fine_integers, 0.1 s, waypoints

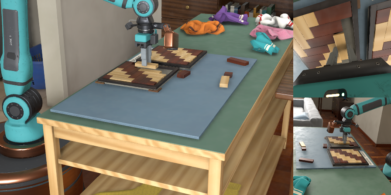R 624 -28 54, 0 0 -100, 24 97 0, 29. Camera 938 -1744 612, -17 91 -38, 98 18 -1
62364,-2771,5375,-3724,-31182,-6,2861

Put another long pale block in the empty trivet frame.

62026,-2924,4198,-3801,-31183,-7,35
